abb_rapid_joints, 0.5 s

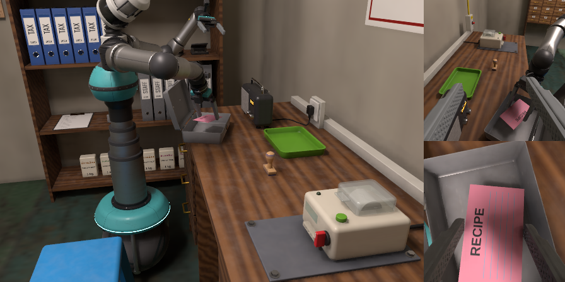R joints 94 59 -110 126 -108 53 21, 374 -117 82, 26 31 -91, 77 -64 0, 76. L joints 61 39 -14 89 -66 89 -28, 447 116 404, 13 -95 -29, -98 -17 13, 80. Torso joints 180. Camera 149 -1579 588, 15 91 -39, 99 -17 -2
T_ROB_R: MoveAbsJ [93.7,59.5,-110.1,126.5,-107.6,52.8,21.3], vmax, fine, tool0;
T_ROB_R: g_MoveTo 75.5;
T_ROB_L: MoveAbsJ [61.0,39.5,-13.7,88.7,-65.7,88.9,-28.3], vmax, fine, tool0;
T_ROB_L: g_MoveTo 80.0;
Set_torso [179.8];

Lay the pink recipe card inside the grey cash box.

T_ROB_R: MoveAbsJ [86.9,56.5,-114.3,122.6,-117.6,46.2,24.7], vmax, fine, tool0;
T_ROB_R: g_MoveTo 72.7;
T_ROB_L: MoveAbsJ [60.8,39.5,-13.6,88.8,-65.6,88.9,-28.3], vmax, fine, tool0;
